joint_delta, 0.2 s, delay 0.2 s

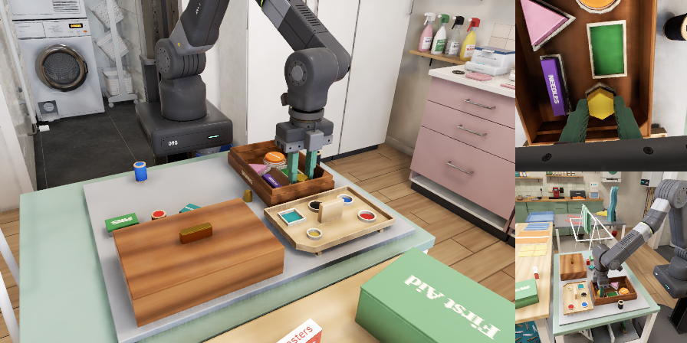R joints -17 49 75 0 56 16, 617 100 48, 0 0 -100, -1 100 0, 30. Torso joints 455. Base. Camera 1202 -292 435, -79 39 -48, 43 90 2

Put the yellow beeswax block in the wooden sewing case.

R500508502500489500514 B500500500
